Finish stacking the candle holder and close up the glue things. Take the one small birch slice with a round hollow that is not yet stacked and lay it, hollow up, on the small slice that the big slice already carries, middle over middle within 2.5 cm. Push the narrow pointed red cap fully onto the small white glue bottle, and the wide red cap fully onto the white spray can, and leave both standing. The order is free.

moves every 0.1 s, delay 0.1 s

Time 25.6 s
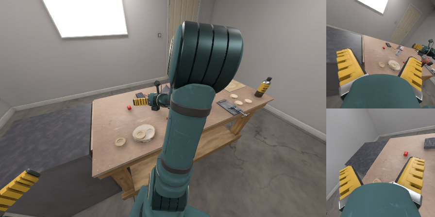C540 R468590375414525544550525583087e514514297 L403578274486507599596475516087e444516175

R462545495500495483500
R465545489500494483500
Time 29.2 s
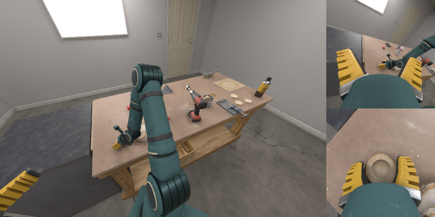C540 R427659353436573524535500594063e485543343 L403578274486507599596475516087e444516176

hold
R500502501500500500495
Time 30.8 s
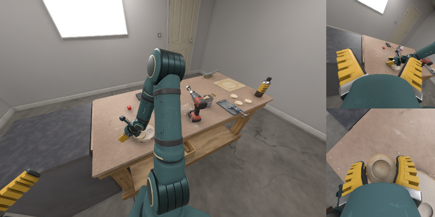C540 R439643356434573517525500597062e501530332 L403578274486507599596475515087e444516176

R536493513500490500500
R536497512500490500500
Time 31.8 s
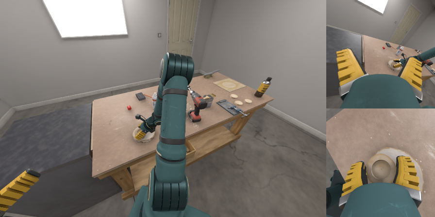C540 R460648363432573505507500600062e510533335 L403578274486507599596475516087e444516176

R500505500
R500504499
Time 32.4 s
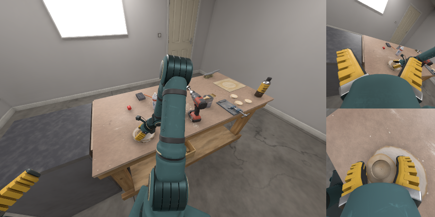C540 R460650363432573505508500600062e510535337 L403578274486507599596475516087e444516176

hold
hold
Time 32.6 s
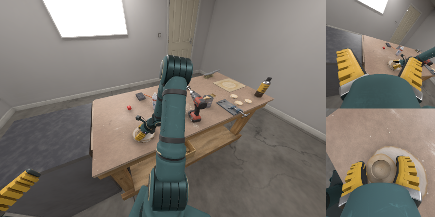C540 R459650363432573505508500600063e510535337 L403578274486507599596475516087e444516176

hold
hold
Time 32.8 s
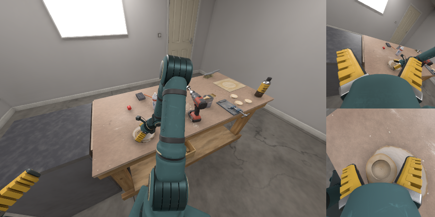C540 R460650363432573505508500600082e510535337 L403578274486507599596475516087e444516176

hold
R508488499
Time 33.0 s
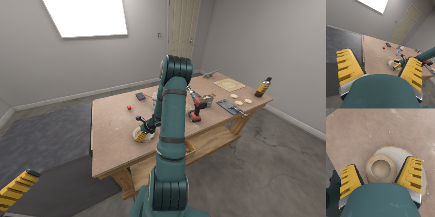C540 R460650363432573505508500600083e510535338 L403578274486507599596475516087e444516176

R515476502
R514468514500504499500
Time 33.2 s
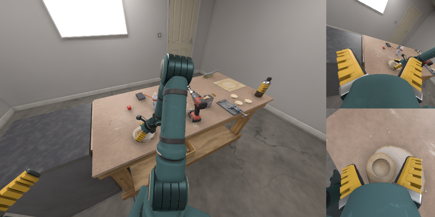C540 R462647363432573505508500600083e510534336 L403578274486507599596475516087e444516175

R505468530499508498495
R490477545498513497500
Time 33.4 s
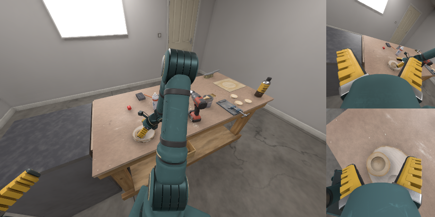C540 R464640367433574508511500599083e511529331 L403578274486507599596475515087e444516176

R479488553498518497482
R473496554499522497500
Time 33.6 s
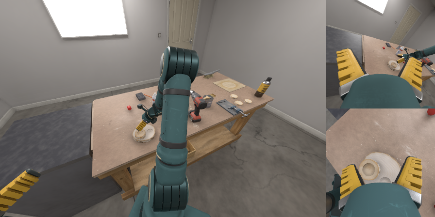C540 R463637374435575512519501598083e510528328 L403578274486507599596475516087e444516176

R471498555500525497478
R470500553500526498500
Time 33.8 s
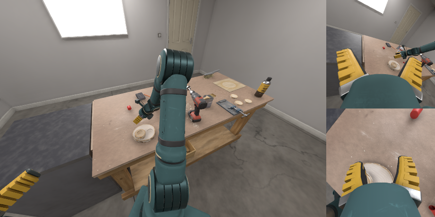C540 R456635388440577523537501593062e508529331 L403578274486507599596475516087e444516176

R469501553501527499500
R468501551501526500500
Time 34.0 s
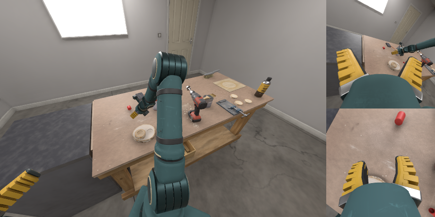C540 R450636399447578533554501584059e504532335 L403578274486507599596475516087e444516176

R468501550502525500500
R467502547502522501500
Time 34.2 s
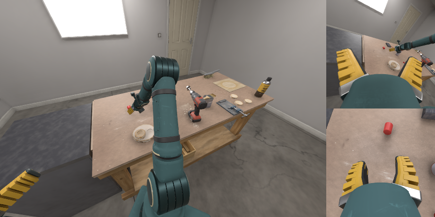C540 R443636410453578543568501573059e499536339 L403578274486507599596475516087e444516176

R466503544503520501500e443521505
R468508537503516501500e448524505
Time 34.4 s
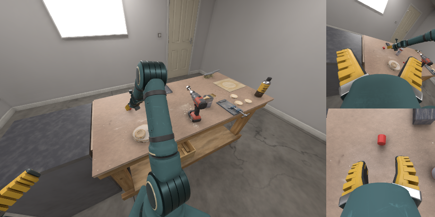C540 R439636417459577549576501564059e489540341 L403578274486507599596475516087e444516176

R475515528503512501500
R484520520502508501500
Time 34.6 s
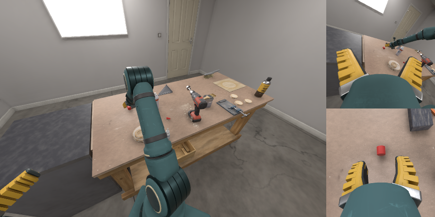C540 R431638427465575556585500553059e478545342 L403578274486507599596475516087e445516176

R492520513
R496515507
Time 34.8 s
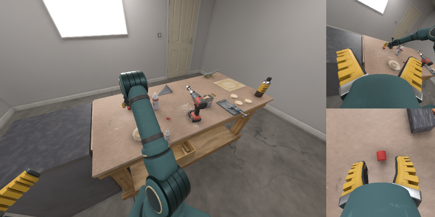C540 R428643430467575558587500549059e472550344 L403578274486507599596475516087e444516175

hold
hold
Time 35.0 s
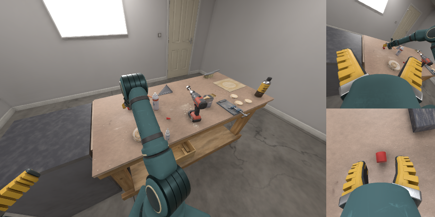C540 R427645432467575558587500549059e471553346 L403578274486507599596475516087e444516175

hold
R499508503
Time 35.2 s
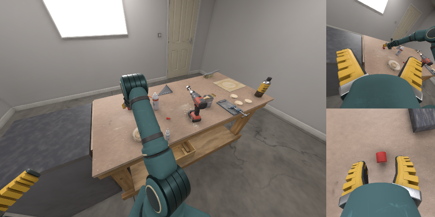C540 R427645432467574558587500549059e471553346 L403578274486507599596475516087e444516176

R497515507
R496520508
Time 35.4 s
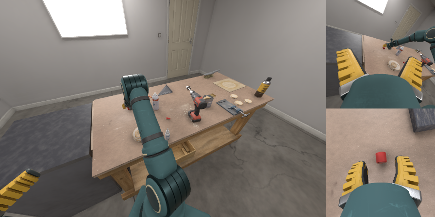C540 R427647433467574558587500549059e471554347 L403578274486507599596475516087e444516176

R495520509500501500500
R496518508
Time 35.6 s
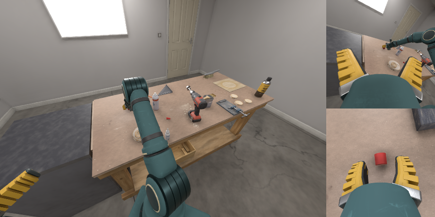C540 R426651434468575558587500549059e471558349 L403578274486507599596475516087e444516175

R496515506
R497512505
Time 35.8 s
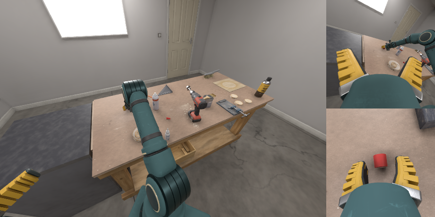C540 R425655436468575559588500548059e469562350 L403578274486507599596475516087e444516176

R498508504
R499504502
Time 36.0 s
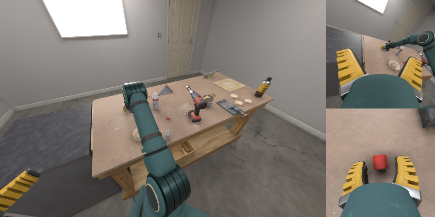C540 R424657437468574558588500548059e469565351 L403578274486507599596475516087e444516175

hold
hold
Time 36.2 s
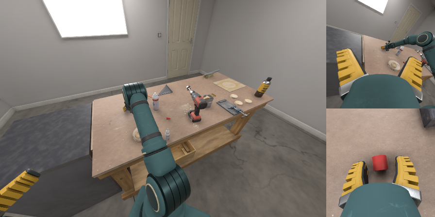C540 R424658437468574559588500548059e469566352 L403578274486507599596475516087e444516176

hold
R500500500500500500460
R500500500500500500460
R500500500500500500460
hold
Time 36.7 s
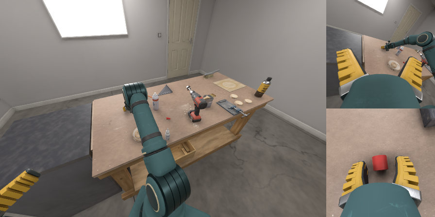C540 R424658437468574559588500548059e469566352 L403578274486507599596475516087e444516176

R500500500500500500460
R500500500500500500461
